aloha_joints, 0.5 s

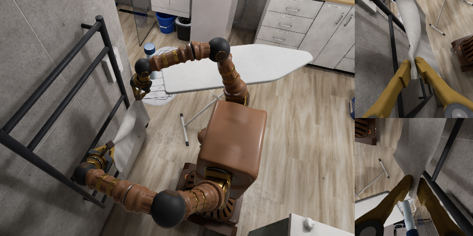R joints 160 -2 29 85 -17 -63 -57, 490 -70 1183, 26 0 -97, 97 0 26, 5. L joints 161 29 7 92 19 -62 70, 491 223 1184, 18 -70 -69, -97 0 -26, 5. Torso joints 369. Camera 103 487 2017, 18 -50 -85, -94 -33 0
[2.818, 0.501, 0.114, 1.604, 0.332, -1.088, 1.224, 0.05, 2.794, -0.032, 0.509, 1.480, -0.300, -1.107, -0.996, 0.05, 0.369]

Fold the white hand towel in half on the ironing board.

[2.802, 0.501, 0.143, 1.645, 0.364, -1.050, 1.224, 0.06, 2.804, -0.027, 0.480, 1.517, -0.325, -1.110, -1.001, 0.07, 0.369]
